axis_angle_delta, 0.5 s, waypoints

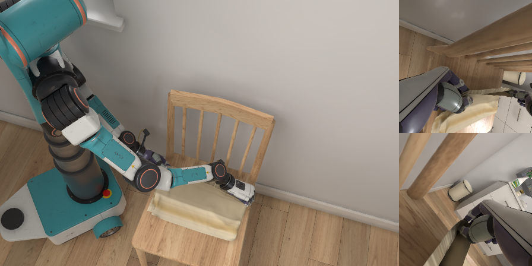R 532 -501 515, 1 -35 -94, 79 -56 22, 0, tips 19 49 121, 23 62 122, 6 48 123, -8 29 64, -17 30 57. L 321 -243 524, 32 -95 -4, -42 -19 89, 0, tips 16 -40 123, 24 -52 120, 4 -48 123, -8 -28 64, -17 -31 56. Camera 41 -901 2142, 26 41 -88, 88 -48 3

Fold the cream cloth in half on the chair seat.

right position: 1.8 1.7 -2.5; rotation: 0.56 -0.41 0.72 9.6; thumb: -0.1 1.5 -0.8; index: -0.1 -0.7 -0.2; middle: 0.0 -0.9 -0.5; ring: 0.0 0.0 -0.1; little: 0.1 0.0 0.1
left position: 1.8 1.7 -1.5; rotation: -0.27 0.73 0.62 17.6; thumb: 0.2 -2.1 -1.0; index: -0.2 0.8 -0.3; middle: 0.1 0.9 -0.5; ring: 0.0 0.0 0.0; little: 0.0 0.0 0.1
